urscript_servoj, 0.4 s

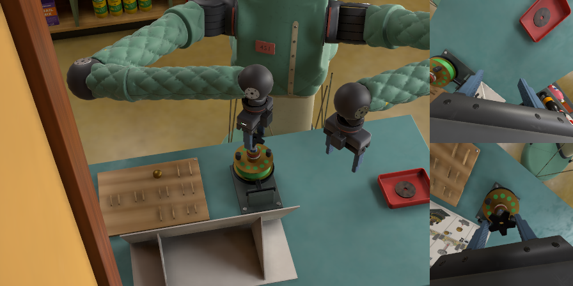R joints 102 33 -78 114 -73 103 -161, 624 -24 177, 0 0 -100, -91 41 0, 56. L joints 127 48 -108 110 116 -91 20, 689 213 203, 0 0 -100, 61 79 0, 75. Torso joints 454. Camera 1808 104 1514, -65 -13 -75, -16 99 -4
servoj([1.7855, 0.5698, -1.3573, 1.9940, -1.2715, 1.7917, -2.8115]) # right
rq_move(125) # right
servoj([2.2213, 0.8338, -1.8932, 1.9187, 2.0205, -1.5880, 0.3572]) # left
rq_move(80) # left
set_torso([0.454])

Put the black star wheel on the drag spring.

servoj([1.7855, 0.5732, -1.3566, 1.9961, -1.2709, 1.7928, -2.8119]) # right
rq_move(148) # right
